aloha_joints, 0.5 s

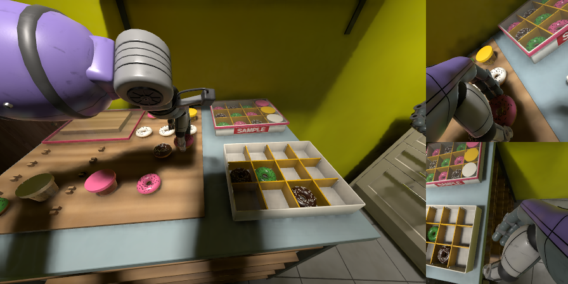R joints 132 84 -64 75 -63 111 -148, 411 -440 181, -41 68 -61, 81 -3 -59, 39, tips 15 20 124, 21 74 125, 4 74 125, -12 75 122. L joints 147 35 -98 119 68 -82 86, 530 53 75, 0 0 -100, -100 0 0, 50, tips 14 -13 124, 24 -78 125, 7 -78 126, -10 -42 59. Torso joints 232. Base. Camera 221 -6 322, 76 -5 -65, -7 -100 0
[2.571, 0.616, -1.711, 2.080, 1.192, -1.423, 1.508, 0.52, 0.014, -0.013, 0.124, 0.024, -0.078, 0.125, 0.007, -0.078, 0.126, -0.010, -0.042, 0.059, 2.312, 1.470, -1.123, 1.304, -1.094, 1.942, -2.589, 0.41, 0.015, 0.020, 0.124, 0.021, 0.074, 0.125, 0.004, 0.074, 0.125, -0.012, 0.075, 0.122, 0.232, 0.000, 0.000, 0.000]

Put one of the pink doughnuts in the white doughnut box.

[2.574, 0.390, -1.689, 2.007, 1.213, -1.481, 1.646, 0.37, 0.014, -0.019, 0.123, 0.023, -0.075, 0.125, 0.007, -0.075, 0.125, -0.010, -0.042, 0.059, 2.313, 1.470, -1.123, 1.304, -1.094, 1.943, -2.588, 0.41, 0.015, 0.020, 0.125, 0.021, 0.074, 0.125, 0.004, 0.074, 0.125, -0.012, 0.075, 0.122, 0.232, 0.000, 0.000, 0.000]
